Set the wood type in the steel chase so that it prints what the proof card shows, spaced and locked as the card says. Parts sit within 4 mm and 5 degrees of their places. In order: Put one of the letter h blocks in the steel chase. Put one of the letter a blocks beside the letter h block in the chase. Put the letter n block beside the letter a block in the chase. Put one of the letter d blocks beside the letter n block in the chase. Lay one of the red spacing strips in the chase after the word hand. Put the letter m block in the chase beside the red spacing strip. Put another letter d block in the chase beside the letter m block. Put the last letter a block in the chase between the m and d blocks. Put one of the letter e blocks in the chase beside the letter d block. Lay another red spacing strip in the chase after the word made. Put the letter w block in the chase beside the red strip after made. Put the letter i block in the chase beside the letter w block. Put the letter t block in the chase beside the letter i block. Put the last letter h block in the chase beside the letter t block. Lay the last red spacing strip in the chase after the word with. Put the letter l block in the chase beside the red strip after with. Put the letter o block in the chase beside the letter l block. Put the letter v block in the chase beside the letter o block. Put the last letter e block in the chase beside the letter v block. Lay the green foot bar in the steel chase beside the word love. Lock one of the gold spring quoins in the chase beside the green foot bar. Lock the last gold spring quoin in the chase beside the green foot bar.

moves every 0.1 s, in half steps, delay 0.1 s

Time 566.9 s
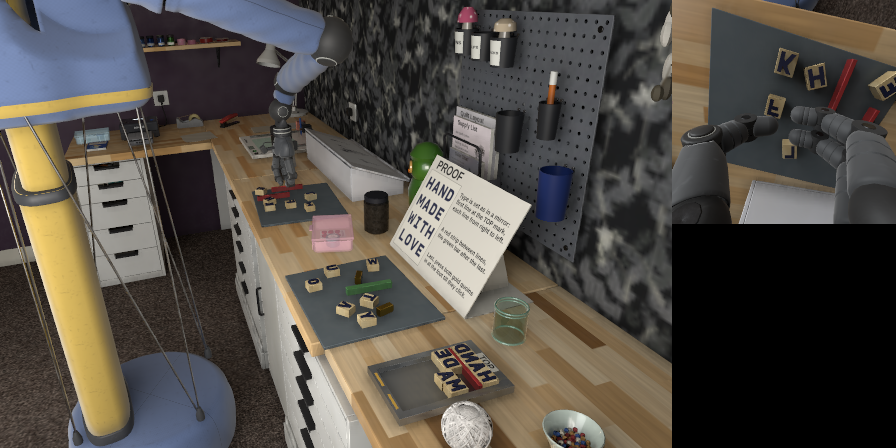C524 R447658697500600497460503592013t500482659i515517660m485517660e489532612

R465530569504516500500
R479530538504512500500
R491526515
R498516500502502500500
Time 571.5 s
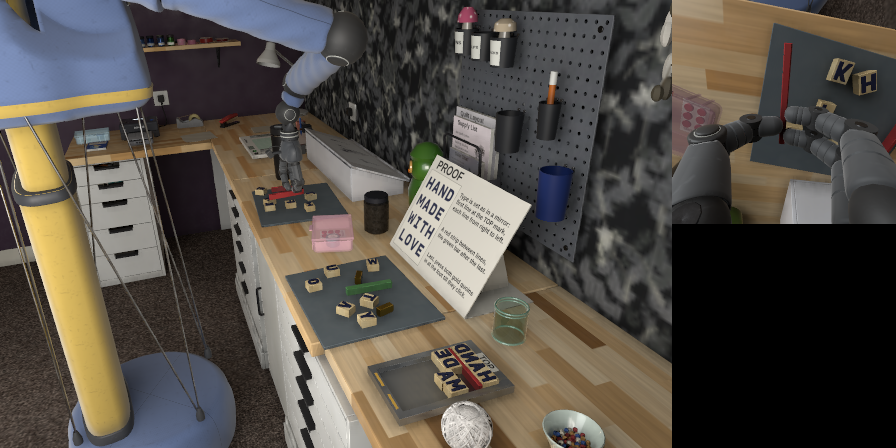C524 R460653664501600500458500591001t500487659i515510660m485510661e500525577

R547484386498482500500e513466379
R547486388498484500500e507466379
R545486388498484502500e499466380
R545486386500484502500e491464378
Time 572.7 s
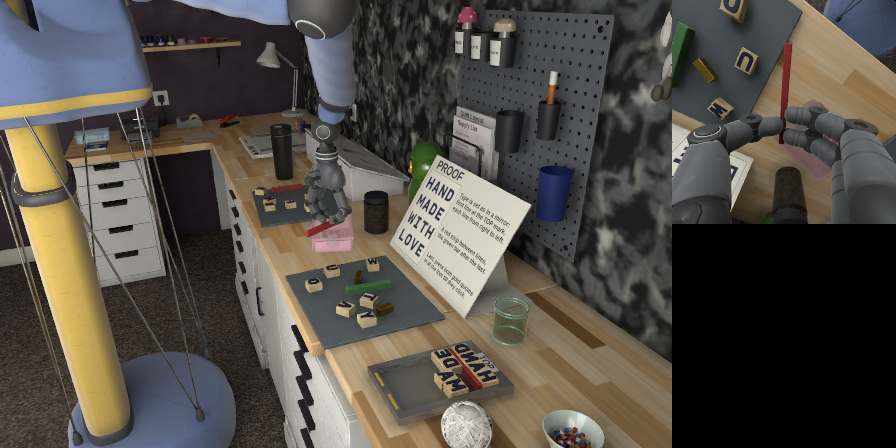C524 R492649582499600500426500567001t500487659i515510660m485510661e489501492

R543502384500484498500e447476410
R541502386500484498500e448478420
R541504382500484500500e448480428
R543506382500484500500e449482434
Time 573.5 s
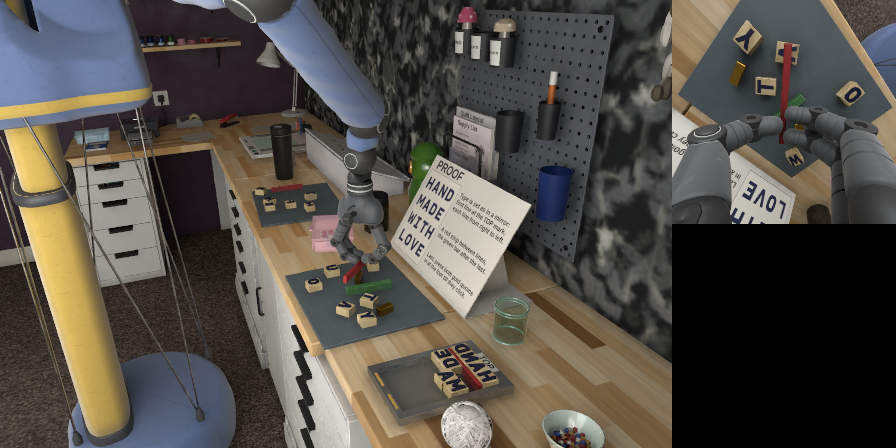C524 R512652529500600500411500546001t500487659i515510660m485510661e467492462

R547506384500484498500
R545504386500484498500
R545504384498484498500e487494487
R543504382498484498500
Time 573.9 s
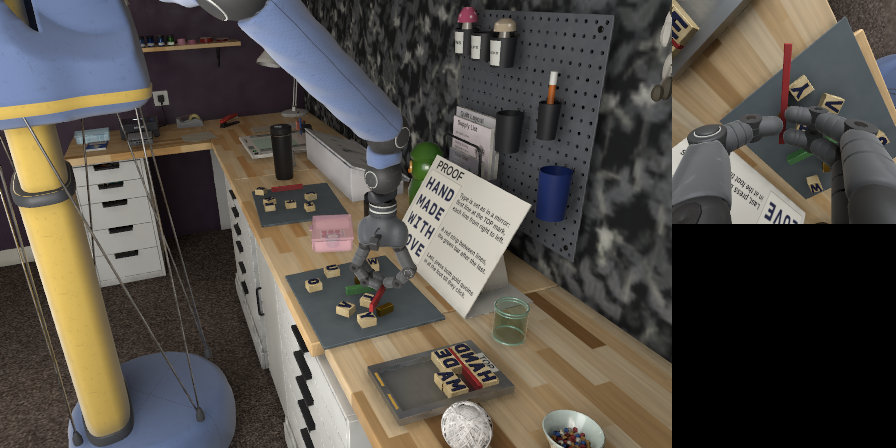C524 R521654506500600500407500536001t500487659i515510660m485510661e461492457

R543504384500484498500
R541506382498484498500
R539506385498484498500
R538510391500484500500
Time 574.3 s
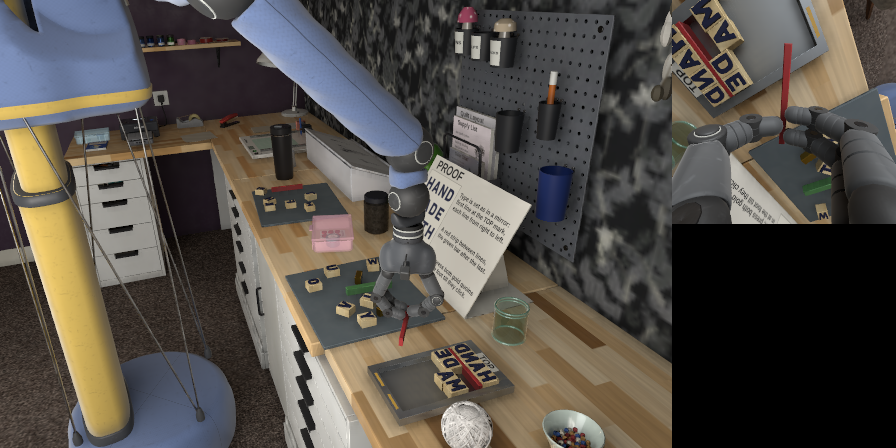C524 R531656480500600500403500523001t500487659i515510660m485510661e458491454

R533520409500486498500
R525528434498488498500
R513528465498490498500
R503522486498494498500
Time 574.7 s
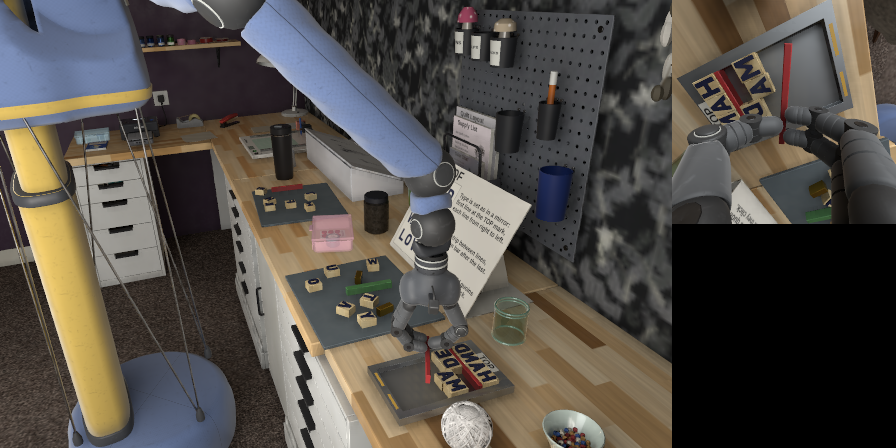C524 R538663461500600501401499512001t500487659i515510660m485510661e462495458

R498512496
R496504500
hold
hold
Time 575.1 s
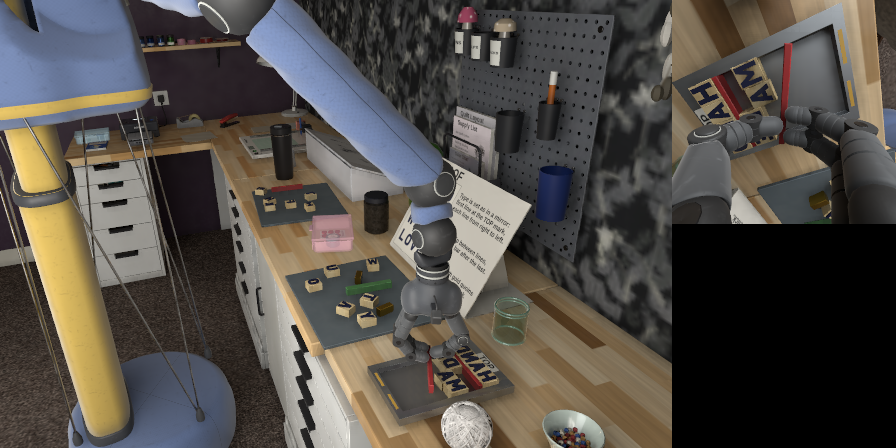C524 R538665460500600500401500511001t500487659i515510660m485510661e462497459

hold
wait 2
R496494502
hold
R498494502
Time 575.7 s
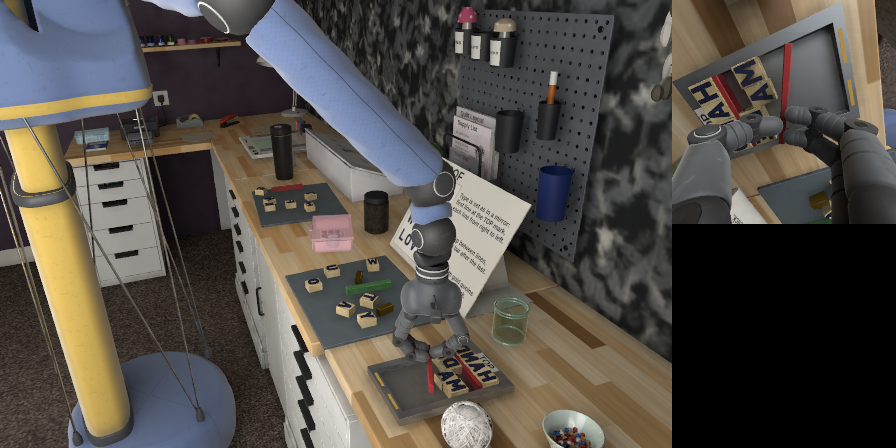C524 R538665461500600500401500511001t500487659i515510660m485510661e462496459

hold
hold
R496514500
R494530500
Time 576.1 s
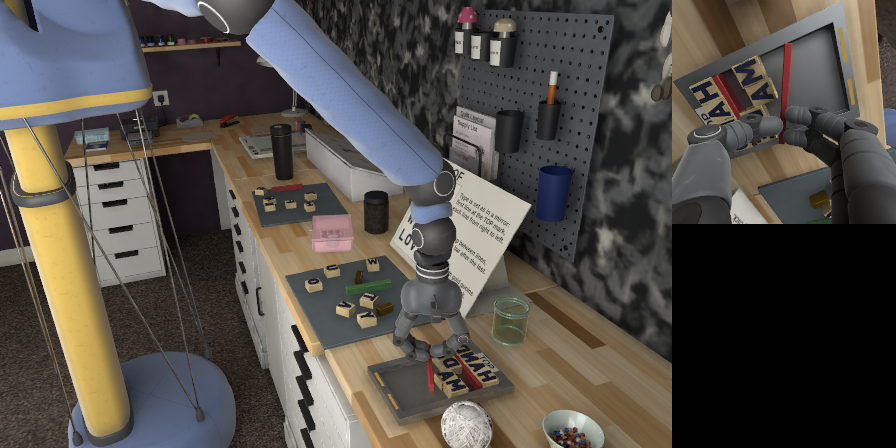C524 R539666461500600500401500511001t500487659i515510660m485510661e463497459

R494528502500496500500
R494514502500490500500
R494504502500476500500
R492500501500464500500
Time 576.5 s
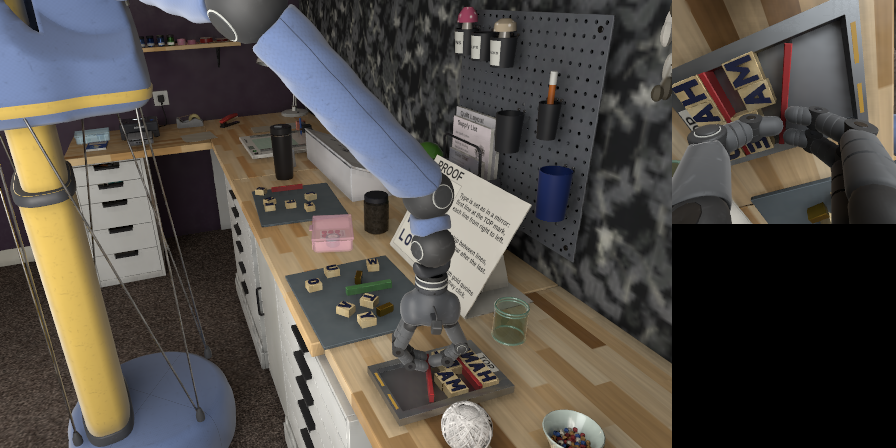C524 R538671461500600500400500502001t500487659i515510660m485510661e465500462

R494496502500458498500e502516504
R496496502500460500500
R494498500500468500500
R498496502500476500500t500507496i500495498m500494497
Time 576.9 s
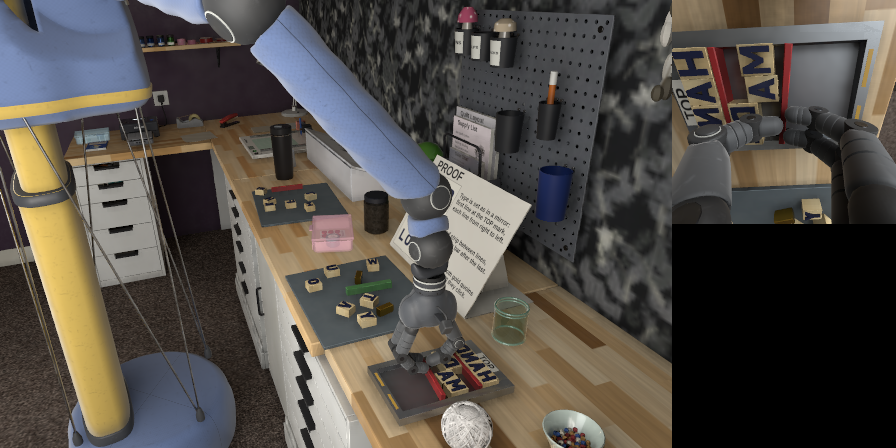C524 R537671461500600500404500473001t500487659i515510660m485510661e464500461

R496496500500488500500t500502499i500498499m500498499
Rt500499500i500501500m500501500
Rt500497500i500502500m500502500
Rt500496500i500504500m500504500
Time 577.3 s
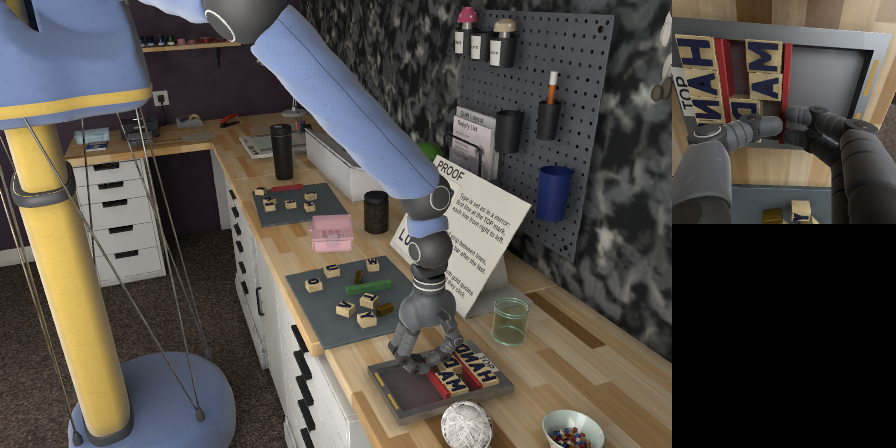C524 R537671461500600500405500468002t500486659i515511660m485511661e464500461

R498498500t500496500i500504500m500504500
hold
R498496500500500498500t500497500i500502500m500502500
R498492500503500488500
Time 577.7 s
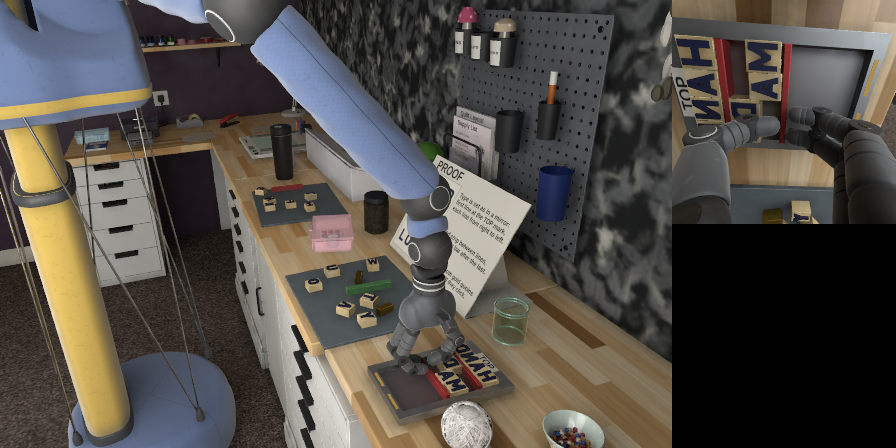C524 R537672461501600500405501468009t500483659i515515661m485514661e464500461

R500482498508500475500t500495501i500504500m500505500
R515468493512500469500t500489500i500512499m500512499
R533462485512500469500t500482501i500519500m500520500
R534478467510500473500t500482507i500521509m500520509
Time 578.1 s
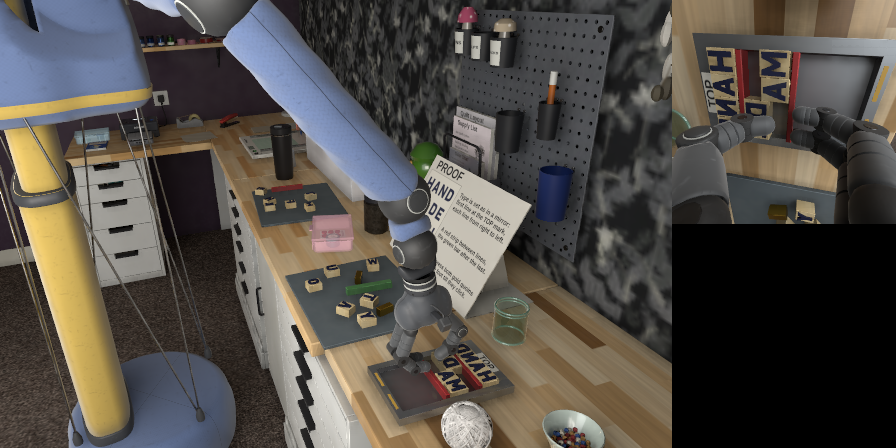C524 R542667459520598506408521468030t500472659i515525660m485525660e454495452

R524500452507500481500t500485511i500514510
R513510457503500490500t500492509m500507508
R506508477i500505504m500505504
R507502491
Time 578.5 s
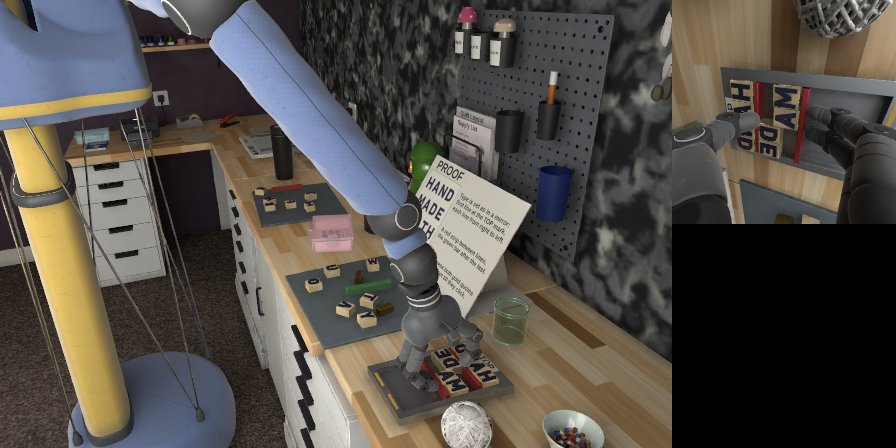C524 R546668451528596510410530469060t500457670i515540670m485540671e453497451

R510498499500500498500t500497502i500503502
R515498507t500499500
R521498510t500501499
R523496508
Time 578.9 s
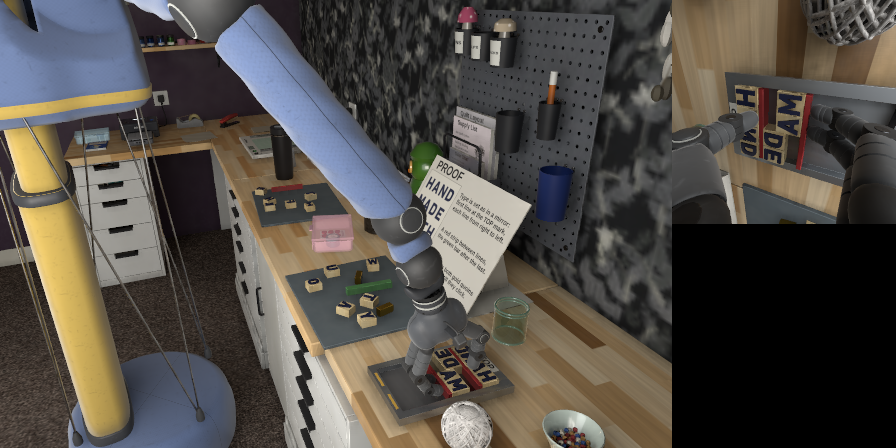C524 R550669452529595510410530469064t500456671i515543672m485542672e455499453

R521496506t500500499
R515496509t500499500
R508496505
hold
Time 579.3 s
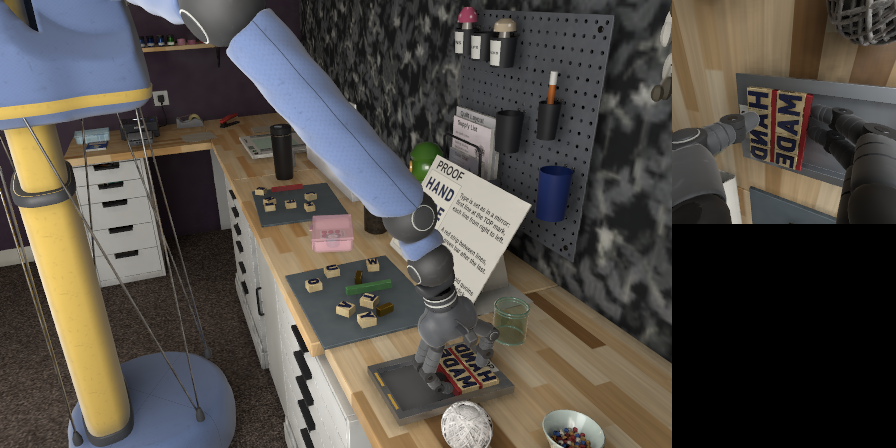C524 R554669453529595510410530469064t500457670i515543672m485543672e457500455

Ri500499500
hold
hold
R492494501i500498500
R488492499m500498501
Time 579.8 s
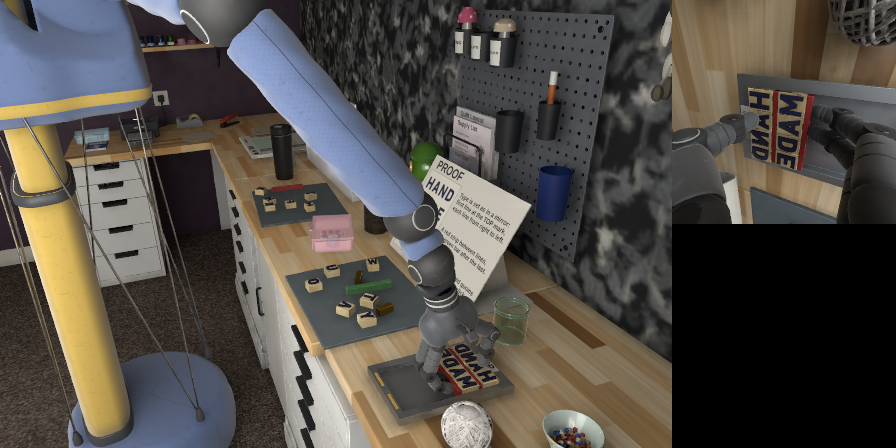C524 R554669453529595509410530469064t500456670i515543672m485543672e457500455

R490478497
R492462501m500499500
R488448523i500501500
R484442547t500502498i500496494m500497494
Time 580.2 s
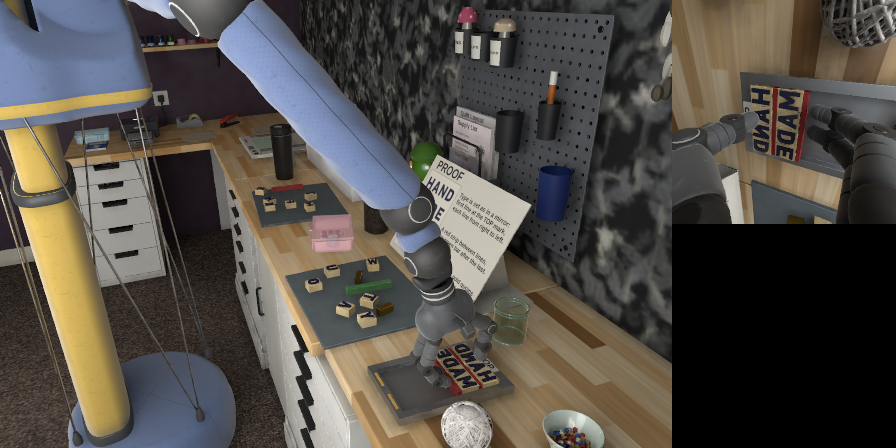C524 R552662455529595509410531469063t500456670i515542672m485542672e453495450

R476456580500492502500t500508492i500489488m500489488
R472472606498482504500t500510492i500500501m500500501
R471480617498472506500t500504498i500500502m500500502
R467484617497464508500t500498499i500498495m500498495e525498518
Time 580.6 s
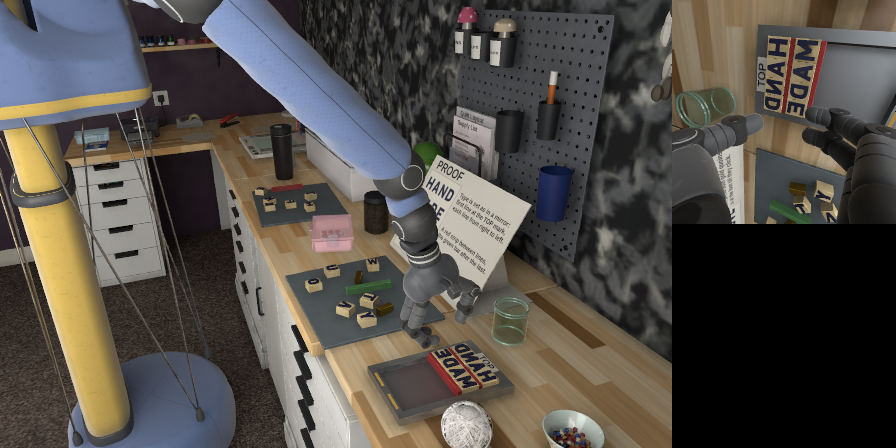C524 R546655476526596512414528458050t500465663i515539669m485538669e450491448

R467488617495460510500t500499498i500497493m500497493
R465490619495458510500t500500495i500498493m500498493
R461494617495458508500t500502496i500498498m500498498
R463492617495460508500i500497498
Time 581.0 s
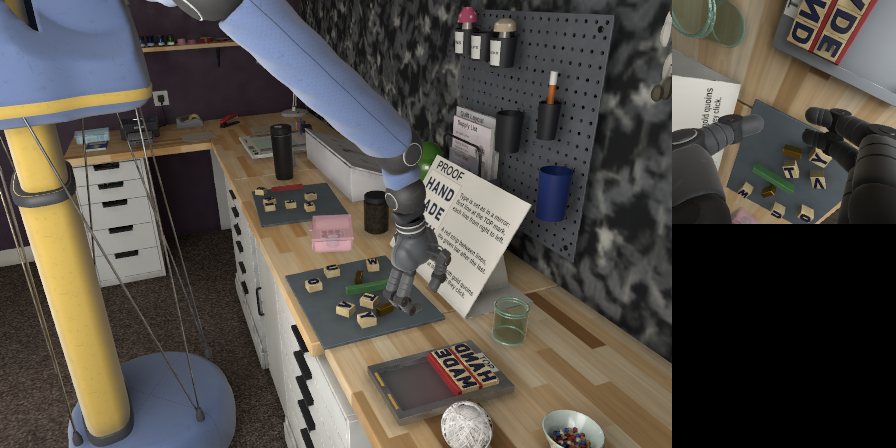C524 R540654498517598514427522435047t500464660i515534661m485534661e454491451

R463492617495458508500t500502499e552508544
R465494617492458507500t500502500
R467498619492460507500t500500501i500498499m500497499
R465502621492460507500t500503500i500495499m500495498
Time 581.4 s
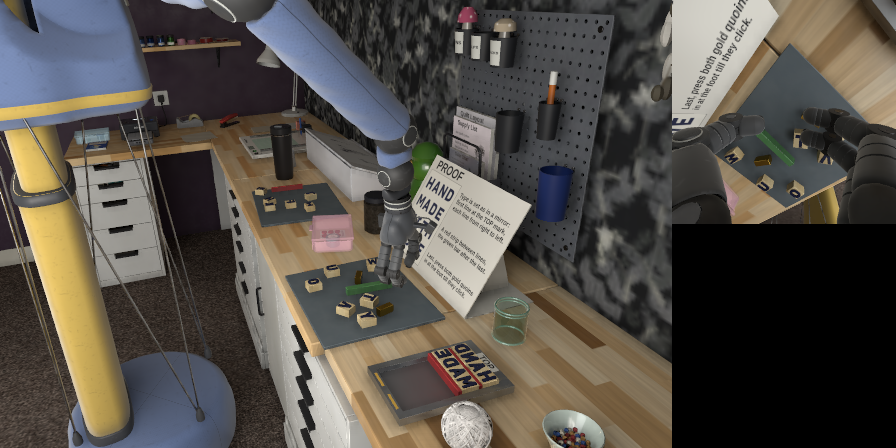C524 R531653527507599512454514412042t500466659i515531660m485531660e466493462

R463504619490460505500t500501500i500500501m500500499
R461508617490460503500i500501501e564516577
R461512617490458503500m500502501e567514587
R465518613490460503500e565518593
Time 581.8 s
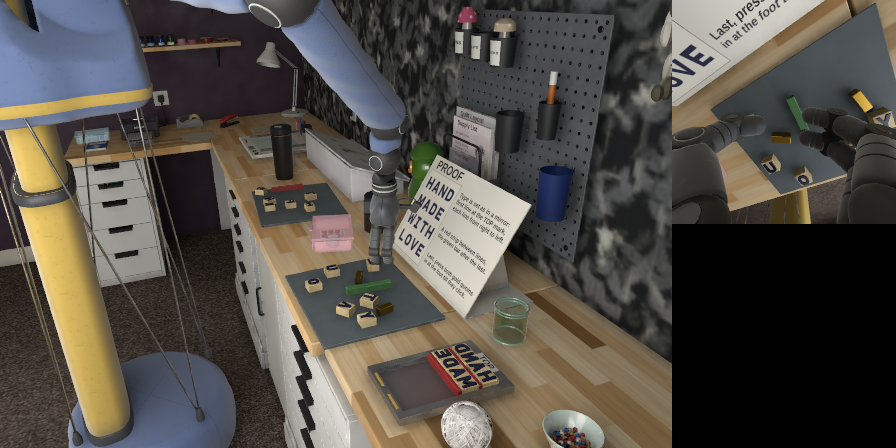C524 R524655550502600507479507402040t500467659i515530660m485531659e476496473

R471526597492464503500
R478532572494470500500
R487530539496478500500
R491526515496486500500
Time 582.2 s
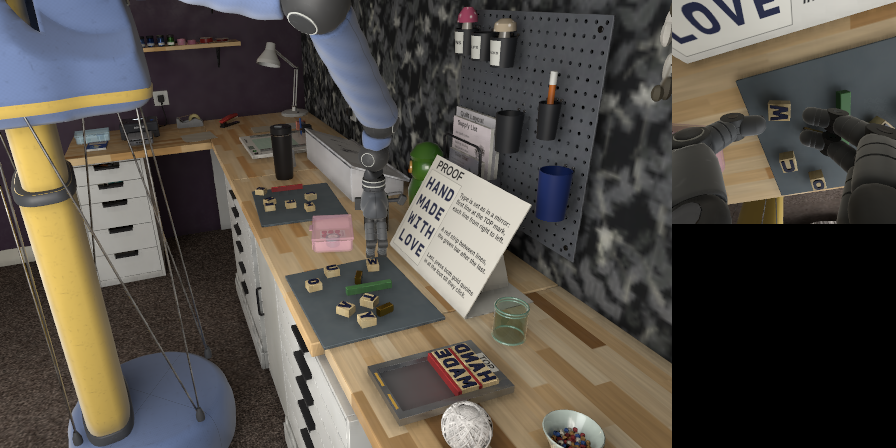C524 R519663569500600501506501400041t500467659i515531660m485531660e490501494

R494516504
R498504502
hold
hold
hold
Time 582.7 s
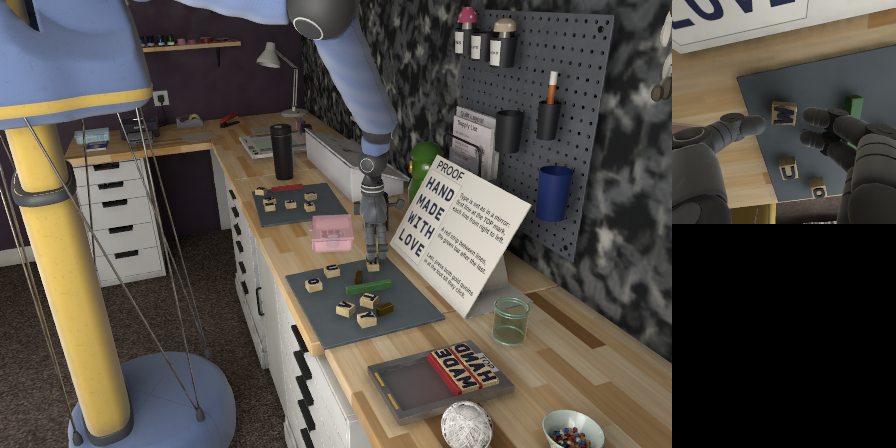C524 R518665570500600500509500400041t500467659i515531660m485531660e491503497

R496512502
R496526502
R496526500
R498518500
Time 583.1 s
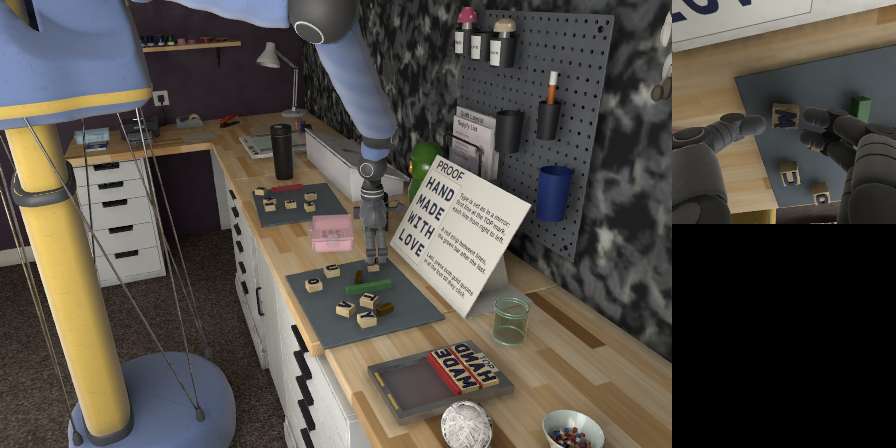C524 R518670570499600500509500400041t500467659i515531660m485531660e491506499

R498508500
R498502500
hold
hold
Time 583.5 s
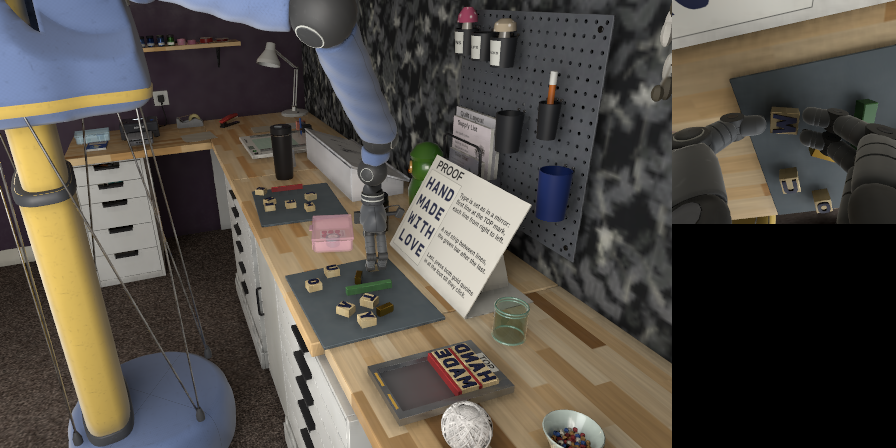C524 R518672570500600500509500400041t500467659i515531660m485531660e491507499

Rt500505500i500496500m500496500
Rt500513500i500488500m500488500
Rt500502500i500499500m500499500
Rt500503499i500498499m500498499
Rt500502497i500499498m500499498
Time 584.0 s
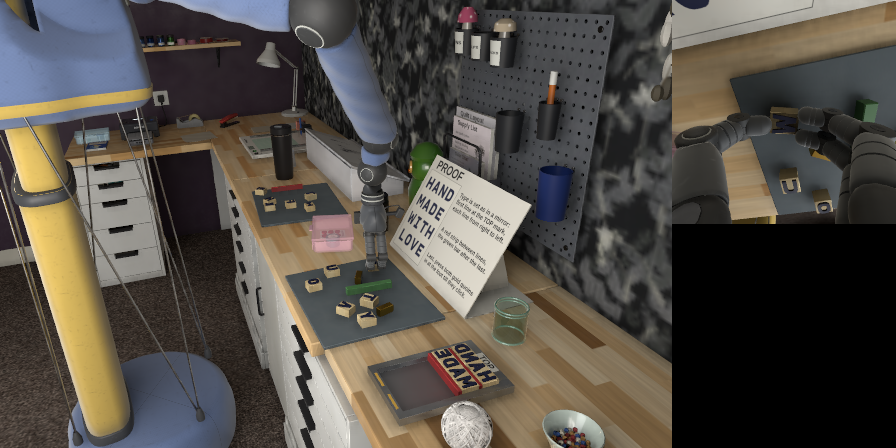C524 R518672570500600500509500400029t500474659i515525661m485525661e491507499

R498498500t500503498i500497499
Rt500503499m500498499
Ri500497499m500497499
Rt500504499
